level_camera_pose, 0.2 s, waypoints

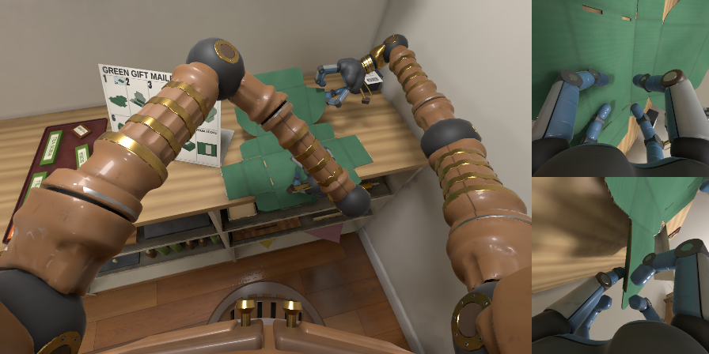R 194 581 743, -81 58 -10, -57 -82 -10, 14, tips 0 0 179, 34 0 132, 0 34 132, -34 0 131. L 140 663 471, -24 58 78, -79 -58 19, 67, tips 0 44 179, 43 2 179, -1 -42 178, -44 0 179. Base. Head 1 57. Camera 705, 0 84 54, 100 0 0
R548645436419558490443418490014t500500500i500500500m500500500r500500500 L535666368476558578421442519067t500500500i500500500m500500500r500500500 B500500500 E500500

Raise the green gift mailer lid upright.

R549645436419558491443418490011t500503498r500500501 L535669367476557578421442518093i516477502m517474503
